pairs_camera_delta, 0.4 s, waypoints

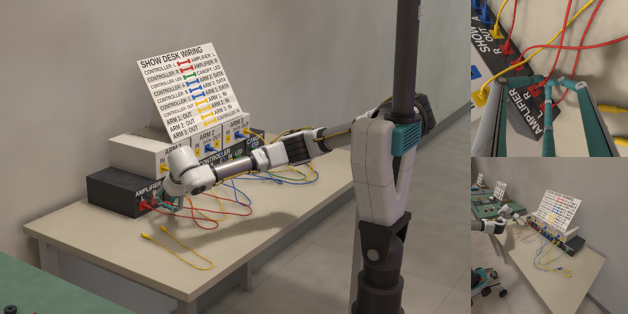R -218 162 2157, -23 51 83, -41 73 -55, 7, tips 0 -20 197, -2 -1 197, -7 1 200. Base. Camera 940, 1 -94 -35

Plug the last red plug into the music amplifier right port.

position x=-10 y=-2 z=+6 rotation rx=+0.2 ry=+0.6 rz=+0.5 grip=+19 thumb thumb_x=+0 thumb_y=+17 thumb_z=-6 index index_x=-22 index_y=-13 index_z=-12 middle middle_x=+31 middle_y=-14 middle_z=-15 | base forward=+0 left=+0 turn_left=+0.0
